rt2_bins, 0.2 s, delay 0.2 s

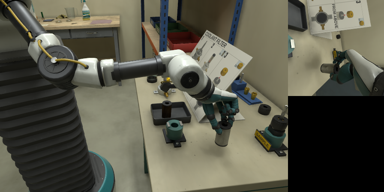R 504 -652 118, 15 -46 -88, 95 31 0, 32, tips 15 22 124, 24 69 126, 6 69 125, -10 40 59, -21 40 53. Base. Camera 109 -951 491, 36 78 -52, 90 -43 -2

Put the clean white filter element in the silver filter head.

0 138 164 135 128 130 134 209 128 128 128 128 128 128 128 128 128 128 129 127 128 129 127 128 128 128
